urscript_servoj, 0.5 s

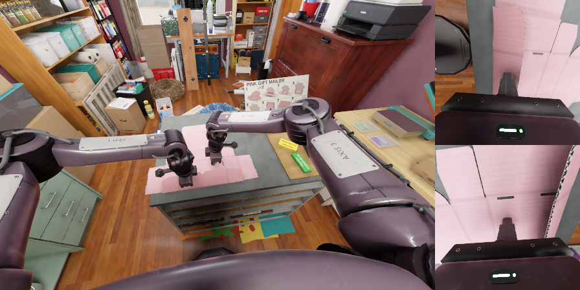R joints 88 11 -118 66 -58 12 57, 558 -52 16, 1 11 -99, -100 -1 -1, 0. L joints 87 25 -108 101 -68 -18 76, 466 70 49, 21 0 -98, 98 2 21, 0. Torso joints 790. Base. Head -9 49. Camera 131 -11 648, 65 -10 -75, -15 -99 0
servoj([1.5360, 0.1976, -2.0508, 1.1490, -1.0106, 0.2077, 1.0002]) # right
rq_move(255) # right
servoj([1.5256, 0.4349, -1.8902, 1.7678, -1.1949, -0.3144, 1.3303]) # left
rq_move(255) # left
set_torso([0.790])
set_base([0.000, 0.000, 0.0000])
set_head([-0.1485, 0.8508])

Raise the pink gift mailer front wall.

servoj([1.5152, 0.1852, -2.0603, 1.1169, -1.0010, 0.2226, 0.9863]) # right
servoj([1.4862, 0.4095, -1.9099, 1.6745, -1.1435, -0.3161, 1.2623]) # left
set_torso([0.788])
set_base([0.000, 0.000, 0.0008])
